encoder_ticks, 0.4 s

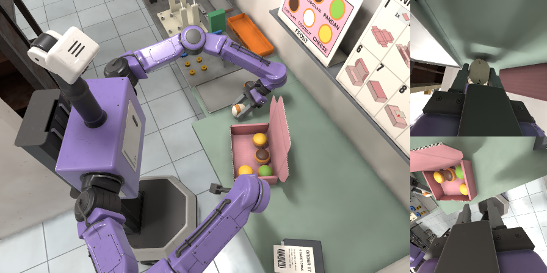R joints 122 59 72 105 -31 -93 70, 494 -195 180, 7 37 -92, 3 -93 -37, 40. L joints 101 28 53 59 17 -134 91, 494 210 33, -70 -25 -67, 34 -94 0, 45. Torso joints 680. Base. Camera 424 -507 1018, -6 52 -85, 100 -2 -8
3441,2725,2869,3239,1698,987,2844,40,3199,2367,2656,2720,2242,524,3084,45,680,0,0,2048

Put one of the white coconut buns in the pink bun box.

3440,2724,2869,3238,1699,987,2843,40,3175,2344,2643,2675,2308,471,3101,74,680,0,0,2048
